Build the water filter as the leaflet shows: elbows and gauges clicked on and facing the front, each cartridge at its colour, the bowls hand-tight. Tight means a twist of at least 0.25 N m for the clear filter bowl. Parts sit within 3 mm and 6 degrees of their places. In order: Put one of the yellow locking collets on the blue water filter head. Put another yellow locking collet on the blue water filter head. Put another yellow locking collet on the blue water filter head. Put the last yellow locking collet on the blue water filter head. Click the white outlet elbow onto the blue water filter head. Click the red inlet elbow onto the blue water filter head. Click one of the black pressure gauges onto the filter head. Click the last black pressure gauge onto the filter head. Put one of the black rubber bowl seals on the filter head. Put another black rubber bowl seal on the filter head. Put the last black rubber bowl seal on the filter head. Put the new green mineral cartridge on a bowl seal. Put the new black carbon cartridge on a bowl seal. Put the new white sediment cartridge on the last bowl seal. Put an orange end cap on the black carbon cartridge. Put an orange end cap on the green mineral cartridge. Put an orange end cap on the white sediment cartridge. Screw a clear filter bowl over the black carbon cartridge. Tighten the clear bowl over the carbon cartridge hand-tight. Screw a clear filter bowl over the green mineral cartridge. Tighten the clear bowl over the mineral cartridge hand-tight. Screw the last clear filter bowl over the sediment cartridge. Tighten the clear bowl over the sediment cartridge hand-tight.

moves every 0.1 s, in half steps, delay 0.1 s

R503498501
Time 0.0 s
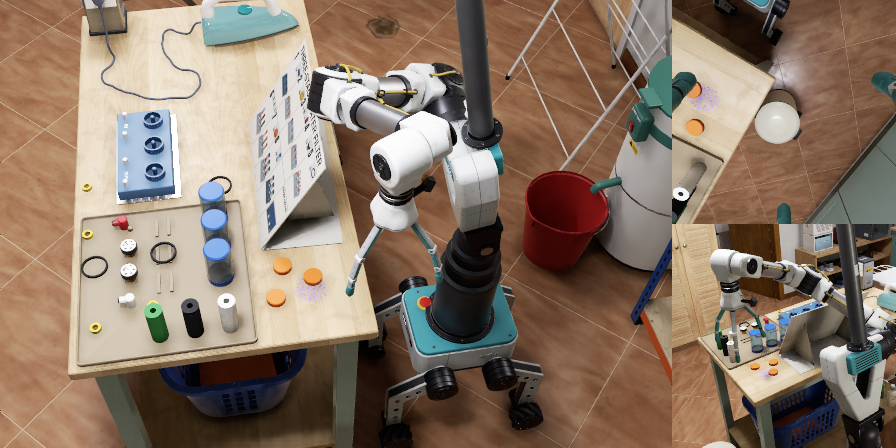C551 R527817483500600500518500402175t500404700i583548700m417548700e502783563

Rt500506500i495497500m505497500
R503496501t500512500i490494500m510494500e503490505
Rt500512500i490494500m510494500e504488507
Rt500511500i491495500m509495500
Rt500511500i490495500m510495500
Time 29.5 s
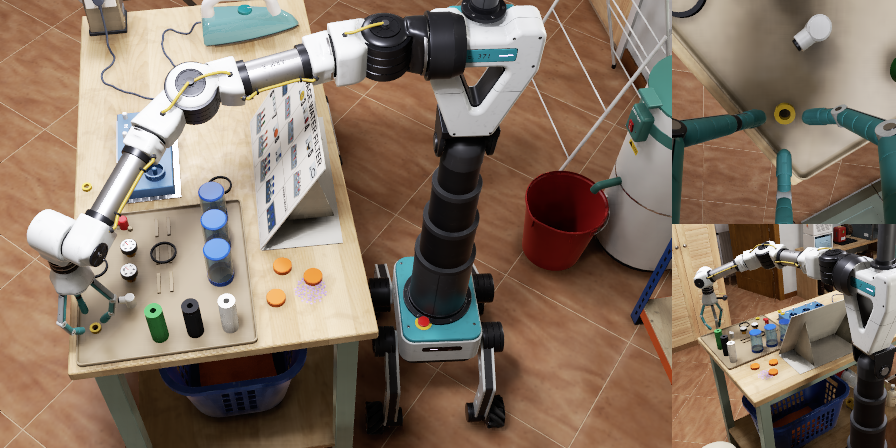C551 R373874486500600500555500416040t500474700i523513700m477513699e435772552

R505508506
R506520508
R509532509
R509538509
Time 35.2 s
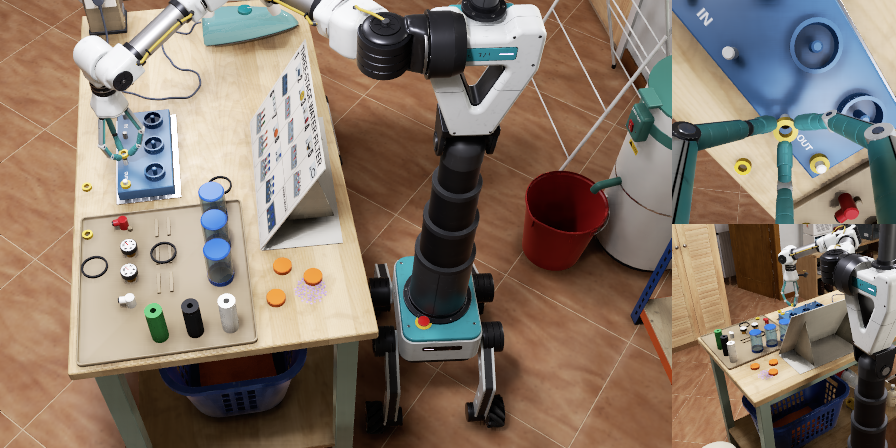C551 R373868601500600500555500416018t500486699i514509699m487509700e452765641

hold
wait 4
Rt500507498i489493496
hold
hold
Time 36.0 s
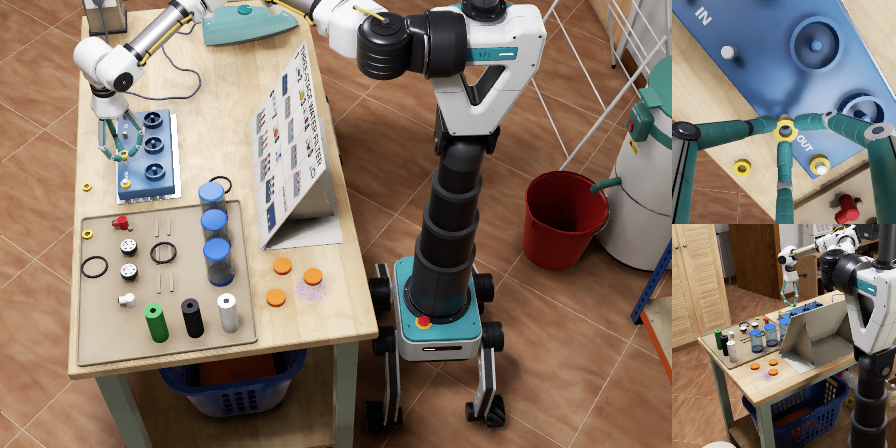C551 R373868600500600500555500416018t500486699i515509699m487509700e452765641

R503500496
R503502496
R501506497
R502508499
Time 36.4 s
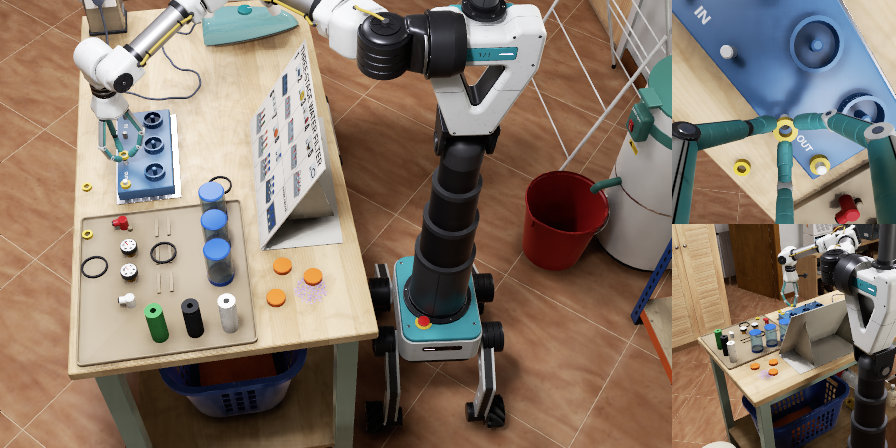C551 R373869600500600500555500416018t500486699i515508699m487509700e452766641

R502512499
R504516498
R504520498
R504524498
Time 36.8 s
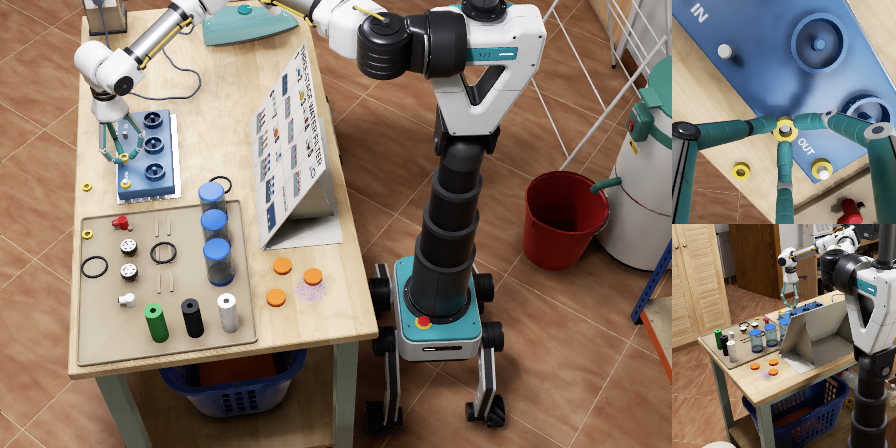C551 R373871600500600500555500416018t500486699i515508699m487509700e452766641

R504522498i488495496
R504518498
hold
hold
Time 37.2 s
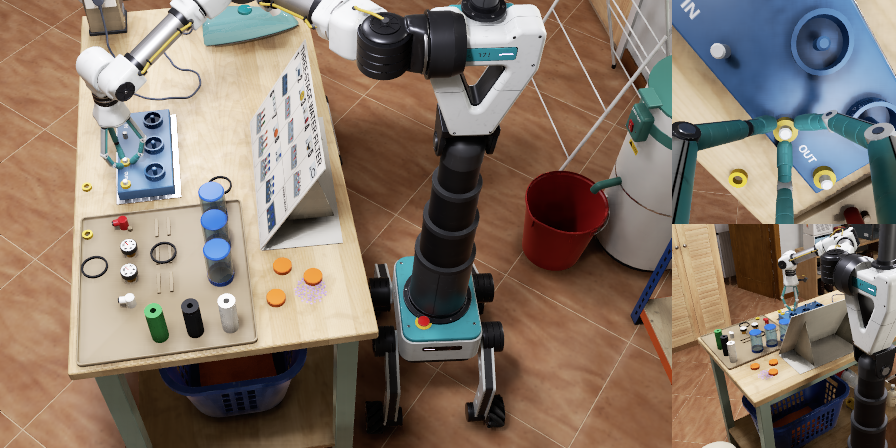C551 R373875600500600500555500416018t500486699i514509699m487509700e451768640

hold
R502498499t500505499i492495497m508495497
Rt500502499i497498499m503498499
R502496499t500499500i501500500m499500500
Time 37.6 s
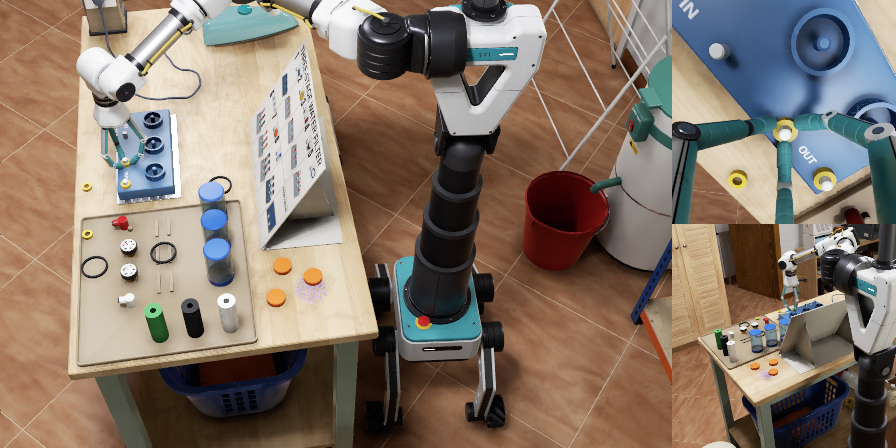C551 R373875600500600500555500416019t500485700i514509699m487508699e451768640

R504494498t500499500i501501500m499501500
Rt500498500i501501500m498501500
R504492498t500498500i502502500m498501500
R504488498t500494500i505503500m496502500
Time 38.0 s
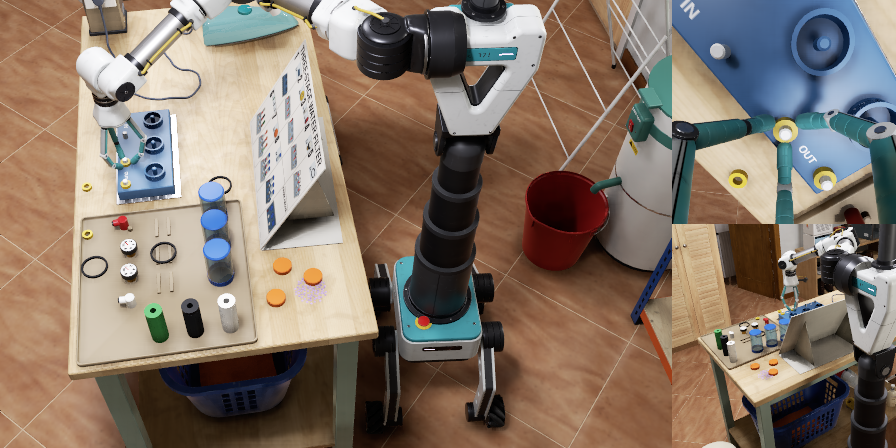C551 R373875600500600500555500416023t500483699i516510700m485510700e451768640

R503480496t500491500i507504500m493504500
R501468484i505502500m494503500
R496454466
R488452430
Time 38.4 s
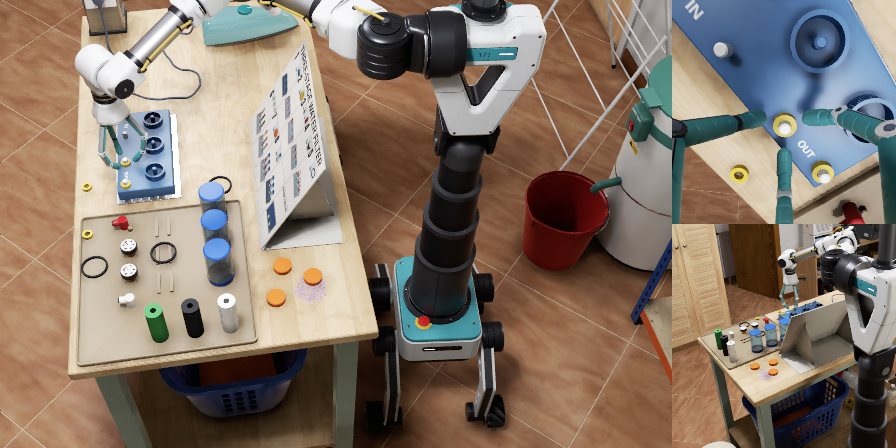C551 R372872599500600500555500416039t500474700i523514700m478513700e451767640

R481458395
R475472357e439512406
R471486337e432520384
R468500327e434528370
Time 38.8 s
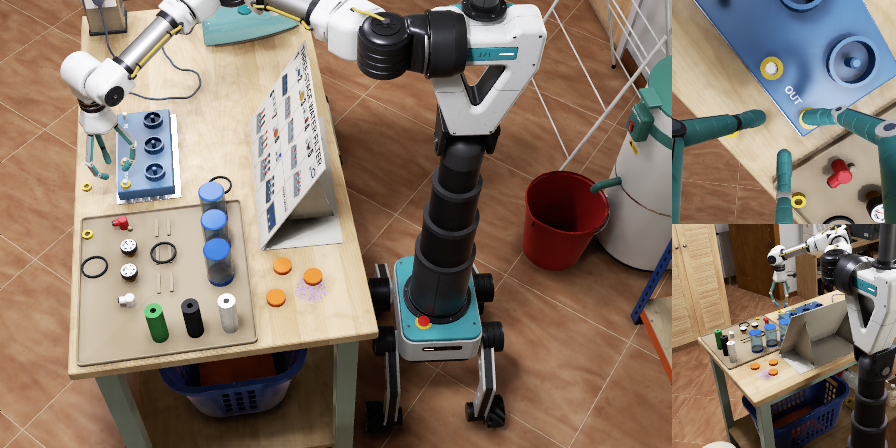C551 R369866583500600500555500416040t500474700i523513700m477513700e446765633

R468510327
R472520339
R476528359
R483534396
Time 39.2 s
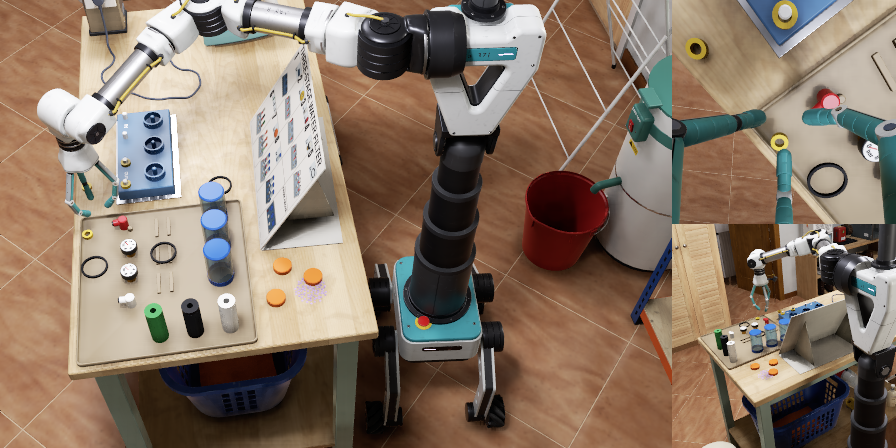C551 R363868556501600500555500416040t500474700i523513700m477513700e436769613

R490538430
R497532463
R501522486
R503512496
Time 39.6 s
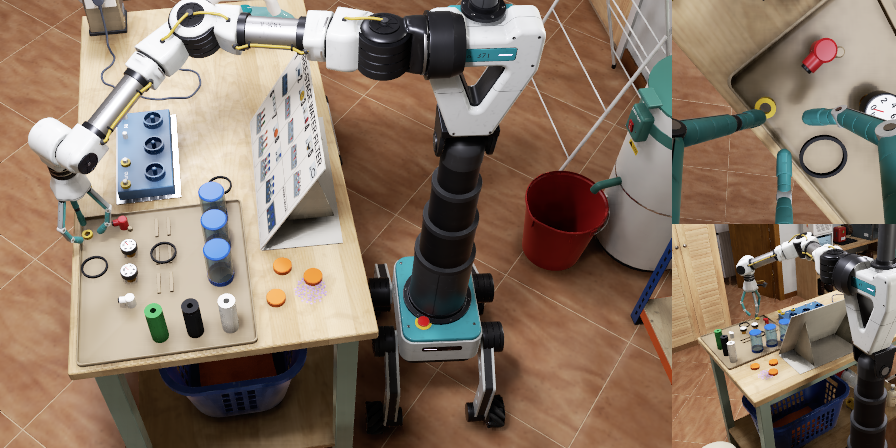C551 R361874545500600500555500416040t500474700i523513700m477513700e432770598

hold
hold
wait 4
R507496505
hold
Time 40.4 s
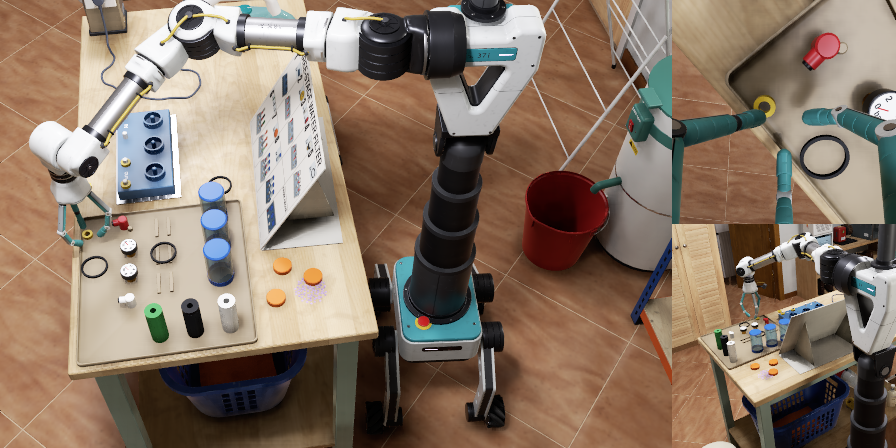C551 R360876544500600500555500416040t500474700i523513700m477513700e432771597

hold
R506498503
hold
hold
hold
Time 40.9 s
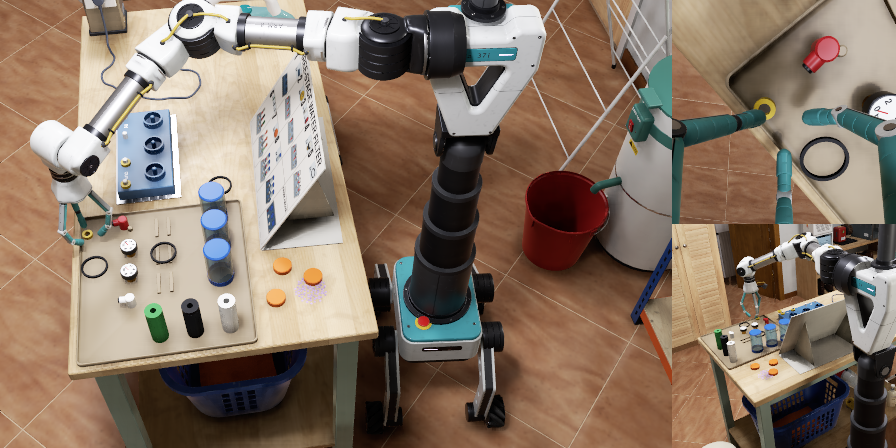C551 R361876545500600500555500416040t500474700i523513700m477513700e432770598

R505504502
R507510501
R507520501
R507524501
R505524502
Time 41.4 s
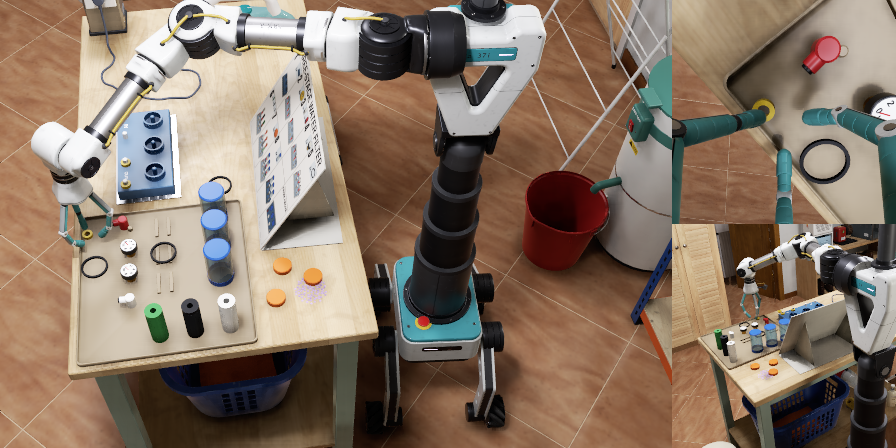C551 R361877545500600500555500416040t500474700i523513700m477513700e432771597

R505518502
R505512502
R507506501
R509502500
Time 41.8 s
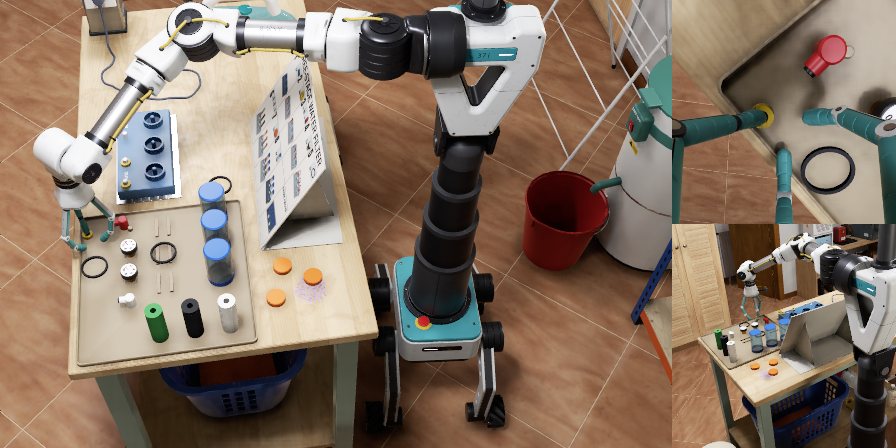C551 R361881545500600500555500416040t500474700i523513700m477513700e432771595

R513500500
R517498498
R520496496
R520496496
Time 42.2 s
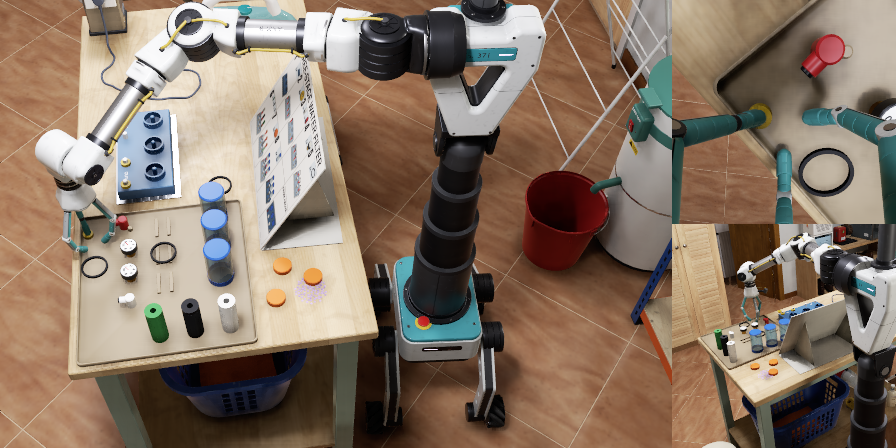C551 R362882545500600500555500416040t500474700i523513700m477513700e432771595

R520496496
R517498498
R513496500
R509492500
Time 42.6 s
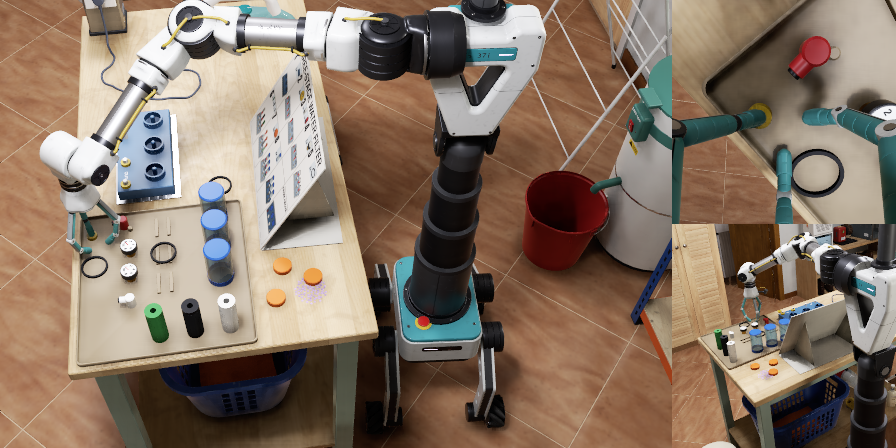C551 R364882544500600500555500416040t500474700i523513700m477513700e432771597

R505486502
R503478505
R498472510
R495468516
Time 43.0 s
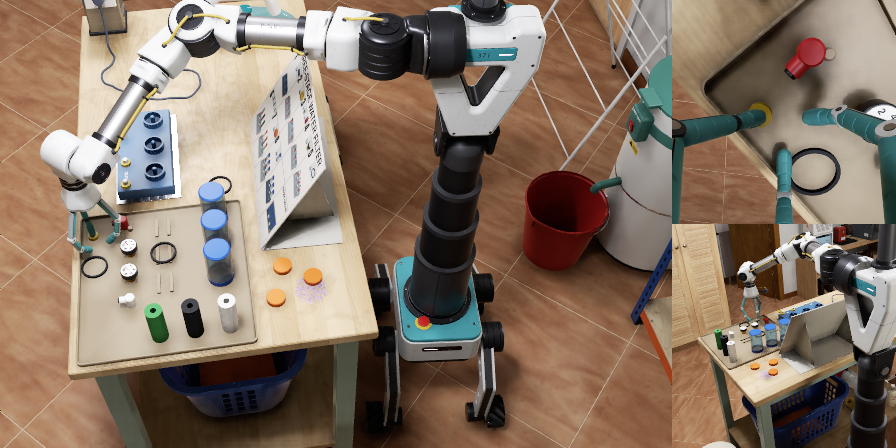C551 R365881544500600500555500416040t500474700i523513700m477513700e432770598

R491468521
R489472526
R488478524
R492484520e502510495
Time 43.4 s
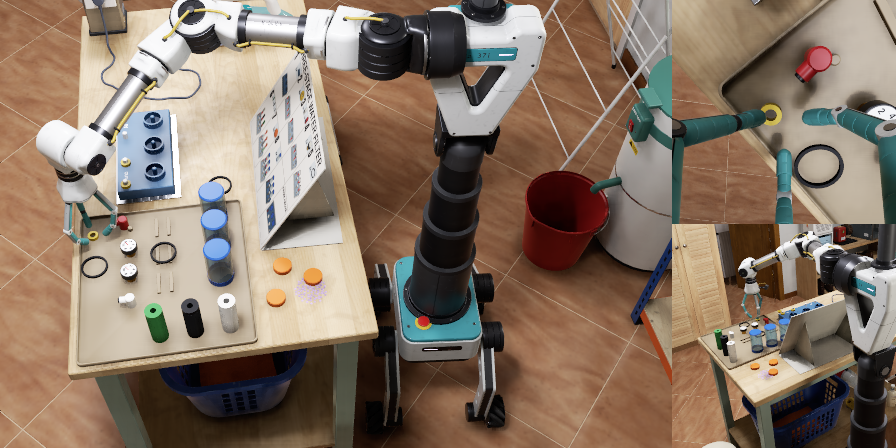C551 R363876546500600500555500416040t500474700i523513700m477513700e433770600

R496488514
hold
hold
hold
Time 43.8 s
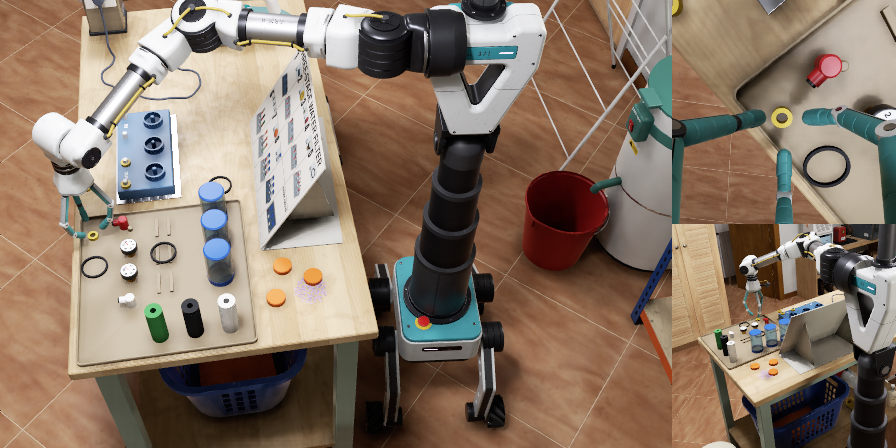C551 R361874549500600500555500416040t500474700i523513700m477513700e433770602

hold
R504508503t500503500i497498500m503498500
R504520503t500504499i495497499m505497499
R504532503t500512496i485491495m515491495
R503538501t500503499i496498499m504498499
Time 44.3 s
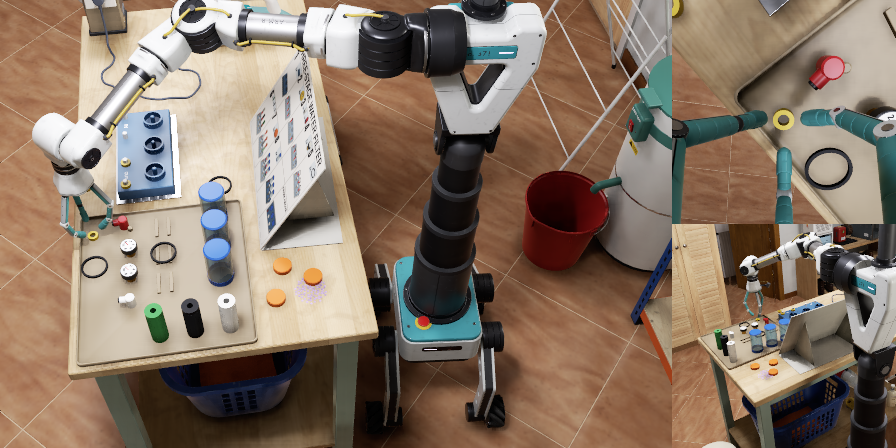C551 R361876549500600500555500416034t500476699i520512699m480512699e433771601

R504534500t500497501i504502501m496502501
R503528501t500494503
R505518502
R505510502i501501501
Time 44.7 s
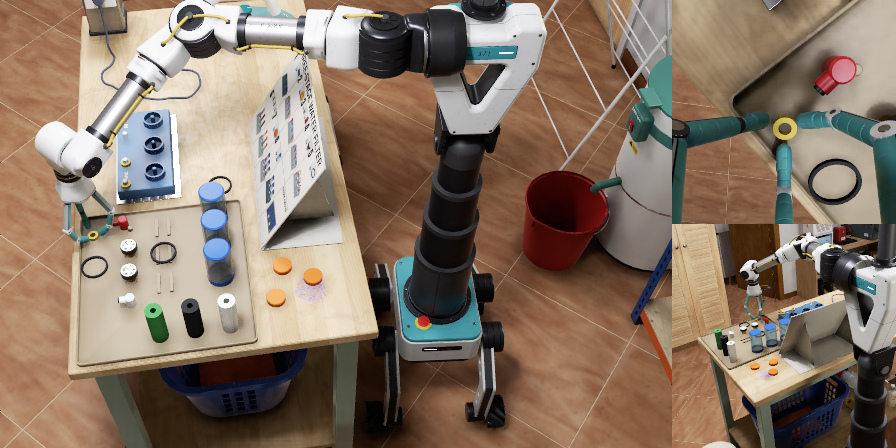C551 R361882549500600500555500416031t500477699i519511699m481511699e432771598

hold
hold
hold
Rt500503500i498499500m501499501
